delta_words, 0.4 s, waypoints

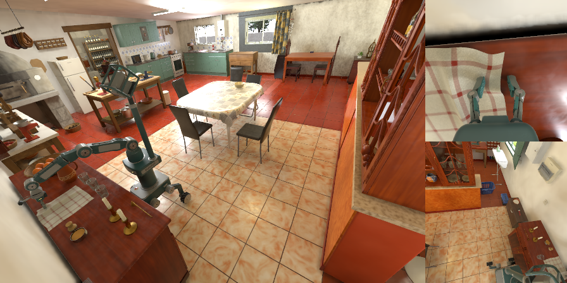R -1340 988 803, -10 98 -15, -82 0 58, 39. Base. Camera 1000, -6 56 83, 99 10 0

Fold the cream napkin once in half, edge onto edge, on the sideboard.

R right 2 down 2 tipaway 0 close 8
